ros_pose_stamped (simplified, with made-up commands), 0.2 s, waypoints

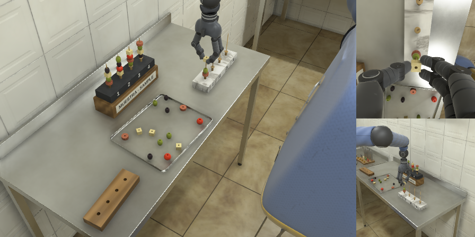R 686 -453 157, 0 0 -100, -100 -7 0, 14, tips 0 -19 177, 15 18 178, -15 18 178. Base. Camera 46 667 1070, 41 -58 -71, -82 -58 0
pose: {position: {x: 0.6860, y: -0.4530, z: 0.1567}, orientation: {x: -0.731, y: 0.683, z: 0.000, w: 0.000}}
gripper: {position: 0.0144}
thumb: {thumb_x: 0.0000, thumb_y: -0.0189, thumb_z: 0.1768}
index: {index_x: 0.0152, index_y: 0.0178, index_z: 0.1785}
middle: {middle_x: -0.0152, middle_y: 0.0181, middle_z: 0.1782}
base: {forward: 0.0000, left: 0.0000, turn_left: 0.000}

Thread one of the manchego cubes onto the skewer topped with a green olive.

pose: {position: {x: 0.6857, y: -0.4534, z: 0.1236}, orientation: {x: -0.731, y: 0.683, z: 0.002, w: 0.001}}
gripper: {position: 0.0007}
thumb: {thumb_x: 0.0000, thumb_y: -0.0146, thumb_z: 0.1748}
index: {index_x: 0.0152, index_y: 0.0143, index_z: 0.1770}
middle: {middle_x: -0.0152, middle_y: 0.0150, middle_z: 0.1770}
